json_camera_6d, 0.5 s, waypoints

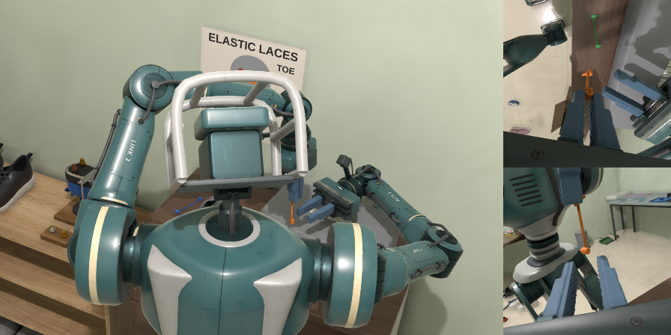R 126 107 1536, -76 36 -55, -65 -45 61, 24. L 96 59 1467, 5 88 47, 55 -42 72, 8. Base. Camera 1113, 7 -84 -54
{"right": {"position": [0.126, 0.107, 1.536], "rotation": [0.028, -0.819, -0.574, -0.652, -0.450, 0.610], "gripper": 0.024}, "left": {"position": [0.096, 0.059, 1.467], "rotation": [-0.834, -0.226, 0.504, 0.550, -0.420, 0.722], "gripper": 0.008}, "base": [0.000, 0.000, 0.000]}

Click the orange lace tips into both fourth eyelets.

{"right": {"position": [0.126, 0.107, 1.537], "rotation": [0.028, -0.819, -0.573, -0.653, -0.449, 0.610], "gripper": 0.024}, "left": {"position": [0.096, 0.059, 1.468], "rotation": [-0.834, -0.224, 0.505, 0.550, -0.421, 0.721], "gripper": 0.005}, "base": [-0.007, -0.011, -0.086]}
